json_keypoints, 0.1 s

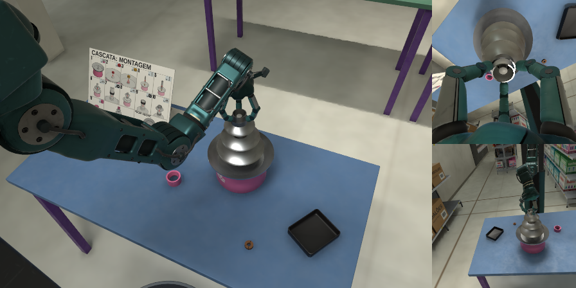R 586 -109 1033, -1 -1 -100, -92 -38 1, 47, tips 0 -32 152, 28 16 152, -26 15 151. Camera -119 -413 1781, 57 32 -75, 42 -91 -7
{"arm": {"points": [587.0, -107.7, 1153.0, 616.7, -95.8, 1032.6, 554.8, -121.4, 1033.4], "thumb": [0.0, -32.2, 151.6], "index": [28.3, 16.4, 151.9], "middle": [-26.4, 15.2, 151.2]}}

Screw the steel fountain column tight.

{"arm": {"points": [587.0, -107.3, 1153.2, 610.1, -78.9, 1032.7, 562.3, -138.3, 1033.7], "thumb": [0.0, -37.3, 151.7], "index": [30.8, 17.9, 151.9], "middle": [-31.2, 17.6, 152.2]}}
